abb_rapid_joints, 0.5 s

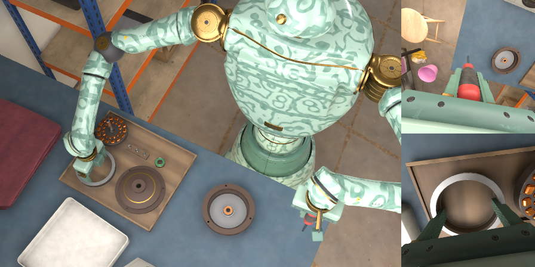R joints 58 66 -76 75 103 -79 -58, 447 -501 29, 0 0 -100, -100 0 0, 93. L joints 94 42 -71 111 146 -136 -60, 432 185 322, 0 0 -100, 0 -100 0, 29. Torso joints 364. Base. Camera 855 114 1545, -39 -20 -90, -40 92 -4
T_ROB_R: MoveAbsJ [58.2,65.7,-75.6,74.9,102.8,-79.2,-58.4], vmax, fine, tool0;
T_ROB_R: g_MoveTo 92.7;
T_ROB_L: MoveAbsJ [93.7,42.3,-71.2,110.7,146.2,-136.3,-59.9], vmax, fine, tool0;
T_ROB_L: g_MoveTo 28.8;
Set_torso [364.4];
Set_base [0.0,0.0,0.0];

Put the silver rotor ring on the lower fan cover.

T_ROB_R: MoveAbsJ [59.2,66.8,-75.2,76.6,103.6,-81.0,-57.2], vmax, fine, tool0;
T_ROB_R: g_MoveTo 100.8;
T_ROB_L: MoveAbsJ [93.7,42.4,-71.1,110.8,146.2,-136.3,-59.9], vmax, fine, tool0;
T_ROB_L: g_MoveTo 18.7;
Set_base [0.2,0.1,0.0];
